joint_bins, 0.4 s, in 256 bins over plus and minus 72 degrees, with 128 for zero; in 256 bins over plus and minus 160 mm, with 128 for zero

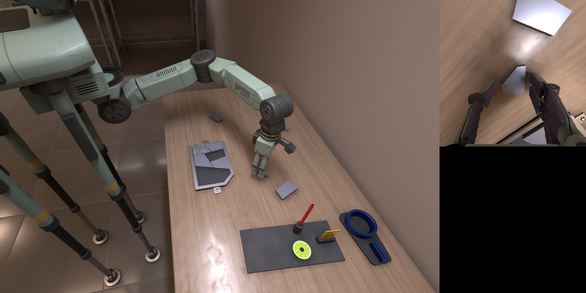R joints 7 104 87 85 76 94 -29, 587 -436 31, -1 0 -100, -89 -45 1, 59. Torso joints 618. Base. Camera 181 -772 650, 38 57 -72, 84 -54 2

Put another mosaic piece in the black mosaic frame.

128 127 129 128 129 127 128 126 128 128 128 128
